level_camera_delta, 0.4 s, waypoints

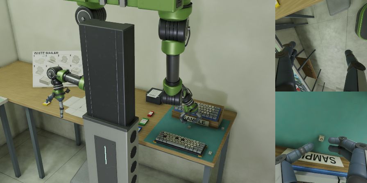R 337 1093 1635, 0 100 0, -99 0 17, 34, tips 0 -26 129, 12 25 130, -12 25 131. L -516 957 1604, -33 93 14, 67 33 -67, 126, tips 0 75 145, 12 -74 147, -12 -74 147. Base. Camera 1933, 0 47 89, 100 0 0

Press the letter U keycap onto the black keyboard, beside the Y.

R501497500499500501501t500500500i500500500m500501500 L500500500500501500500 B500500500
